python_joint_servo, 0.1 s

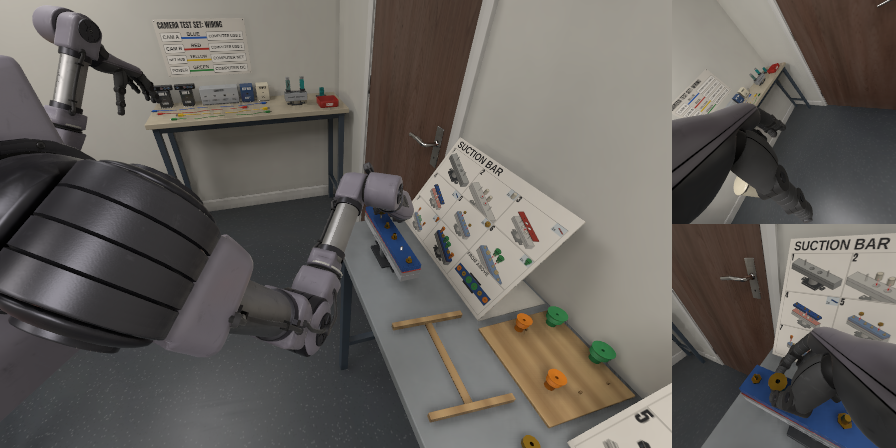R joints 25 4 87 0 -67 59, 662 -288 116, 37 46 -81, 70 -71 -9, 11, tips 15 27 124, 22 63 125, 5 44 65, -12 42 57, -28 40 52. L joints 48 28 98 29 -108 4, 592 425 346, 0 0 -100, -100 0 0, 96, tips 15 12 123, 26 -105 124, 5 -106 125, -16 -106 122, -40 -102 103. Torso joints 516. Base. Camera -51 -409 623, 74 27 -62, 35 -94 1
right.servo_j([0.438, 0.066, 1.526, 0.001, -1.169, 1.033])
right.gripper.move(0.011)
right.move_thumb(0.015, 0.027, 0.124)
right.move_index(0.022, 0.063, 0.125)
right.move_middle(0.005, 0.044, 0.065)
right.move_ring(-0.012, 0.042, 0.057)
right.move_little(-0.028, 0.040, 0.052)
left.servo_j([0.845, 0.487, 1.711, 0.505, -1.893, 0.069])
left.gripper.move(0.096)
left.move_thumb(0.015, 0.012, 0.123)
left.move_index(0.026, -0.105, 0.124)
left.move_middle(0.005, -0.106, 0.125)
left.move_ring(-0.016, -0.106, 0.122)
left.move_little(-0.040, -0.102, 0.103)
torso.move(0.516)
base.move(0.000, 0.000, 0.000)

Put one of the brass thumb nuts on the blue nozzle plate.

right.servo_j([0.434, 0.066, 1.517, 0.000, -1.157, 1.034])
right.gripper.move(0.000)
right.move_thumb(0.017, 0.034, 0.123)
right.move_index(0.022, 0.057, 0.124)
right.move_middle(0.005, 0.045, 0.064)
right.move_ring(-0.012, 0.042, 0.058)
